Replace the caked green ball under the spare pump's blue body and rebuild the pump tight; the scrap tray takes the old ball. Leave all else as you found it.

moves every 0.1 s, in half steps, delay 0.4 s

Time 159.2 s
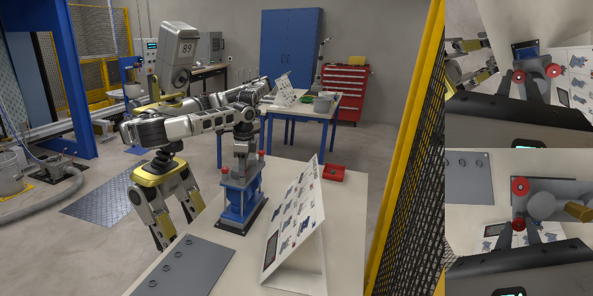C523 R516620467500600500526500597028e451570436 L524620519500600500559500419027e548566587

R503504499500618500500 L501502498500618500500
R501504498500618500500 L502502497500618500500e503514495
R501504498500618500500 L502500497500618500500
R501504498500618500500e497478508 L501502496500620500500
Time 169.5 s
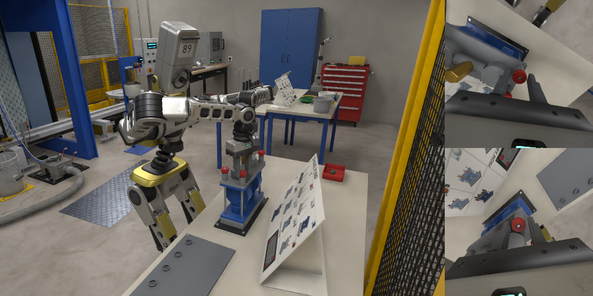C523 R516621467500600500434500425037e450556441 L524620519500600500500500600037e550575585

R501500498500386500500e502516494 L500500500500384500500e495480504
R501502498500386500500 L498500499500384500500
R502500501500384500500 L499498502498384499500
R500502500500384500500 L499498502498386499500
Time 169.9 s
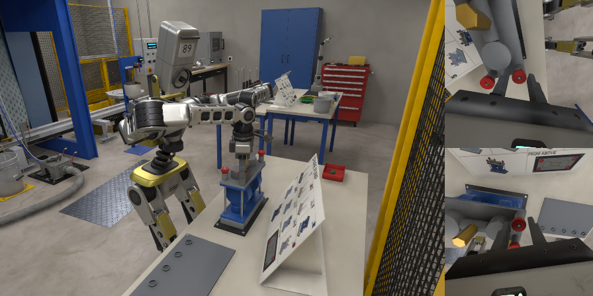C523 R516621467500600500502500400037e450559440 L524621519500600501432499573037e550573586

R500500500500386500500e502514494 L499500502500386500500e494480506
R500500500500386500500 L500502500502384501500
R500500500500386500500 L501500498500384500500
R500502500500386500500 L501500498500384500500
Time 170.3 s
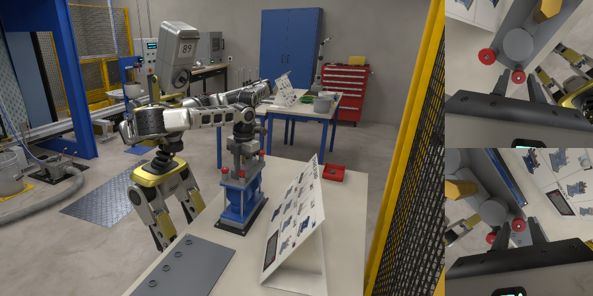C523 R516621467500600500577500436037e450563438 L524620519500600500400500496037e549569587

R500500500500386500500e504510498 L500500500500384500500e491476503
R500500500500386500500 L500500500500384500500
R500500500500386500500 L500500500500384500500
R499500502499390502500 L500500500500390500500
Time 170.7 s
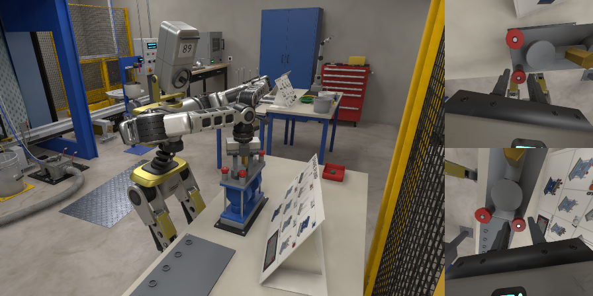C523 R516621467500600500597500525037e451568436 L524621519500600500446500416037e547565587

R500500500499412502500 L502500501500412500500
R500500500500438500500 L499500502500438500500e492482502
R500500500500468500500 L499500502500466500500
hold
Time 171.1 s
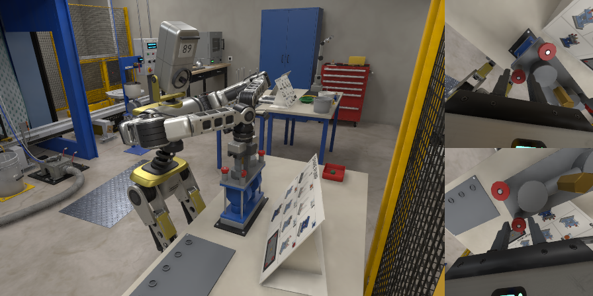C523 R516621467500600500546500589037e451571436 L524621519500600500527500404037e546560588

R500500500500498500500
hold
hold
R500500500500522500482e499490502 L501500498500522500483
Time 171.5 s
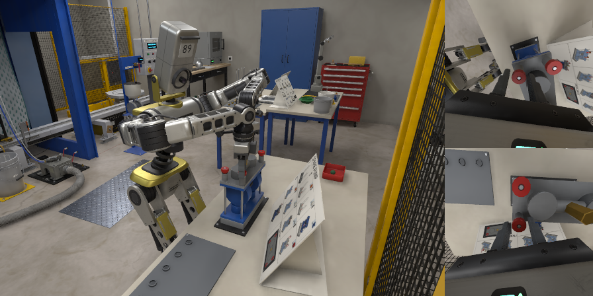C523 R516621467500600500519500598037e452572436 L524621519500600500554500416037e544557588

R500500500500548500500 L501498498500548500500
R500498500500578500500 L501498498500578500500
R500498500500600500500 L501500498500602500500
R500498500500612500500 L500500500500612500500
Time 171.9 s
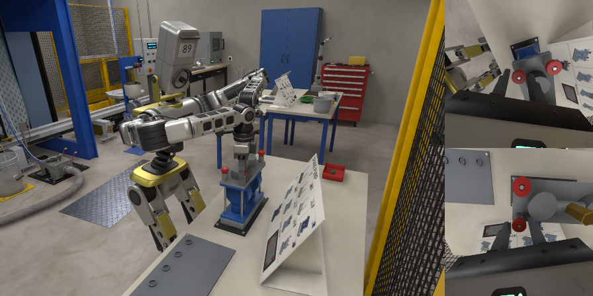C523 R516621467500600500524500597028e452571436 L524621519500600500549500413028e545558588

R501498498500614500500e498482506 L500500500500614500490
R501498498500614500500 L498500499500616500500
R501498498500614500500 L498500499500616500500e505516496
R500498500500614500500 L498500499500616500500
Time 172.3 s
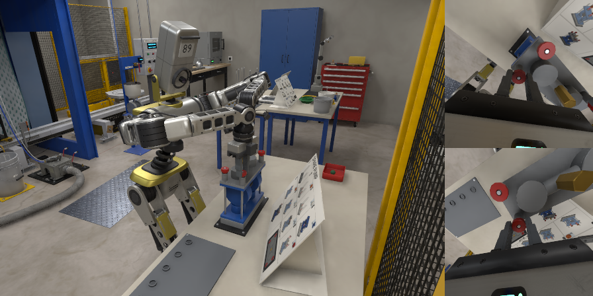C523 R516621467500600500580500560028e451570436 L524621519500600500483500402027e547562588

R500498500500614500500 L498500499500616500500
R500498500499616502500e499476509 L498500499500616500500
R500498500499616502500 L498500499500616500500
R500498500500614500500 L498500499500616500500
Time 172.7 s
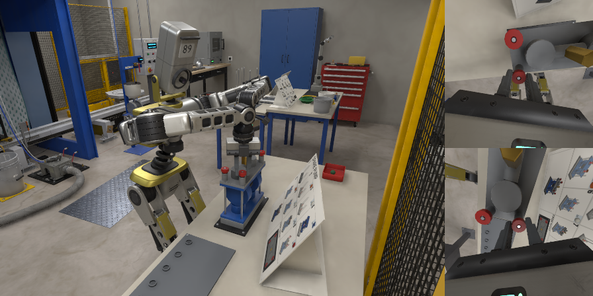C523 R516621467500600500600500491028e451567437 L524621519500600500420500440027e548566587

R500498500500614500500 L498500499500616500500e504514498
R500498500500614500500 L500500500500616500500
R500498500500614500500 L500500500500616500500
R500498500500614500500e498476511 L500500500500616500500
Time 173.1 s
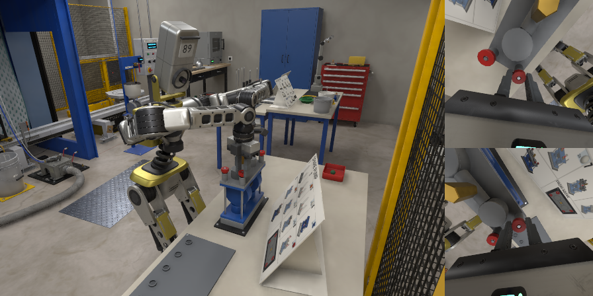C523 R516621467500600500559500419028e450563438 L524621519500600500402500521027e549570587

R500498500500614500500 L500500500500616500500
R500498500500614500500 L500500500500616500500
R500498500500614500500 L501502498500616500500e501508498
R498498499500614500500e496472517 L500500500500616500500
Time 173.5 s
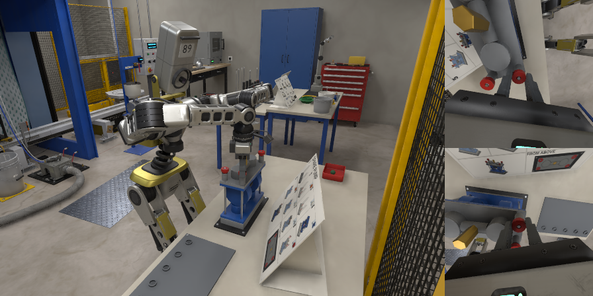C523 R517621467500600500468500405028e450558440 L524621519500600500461500592027e550574586

R498498499500614500500 L500500500500614500500
R500498500500616500500 L500500500500614500500
R500498500500612500500 L500500500500612500500
R500498500500588500500 L500500500500590500500
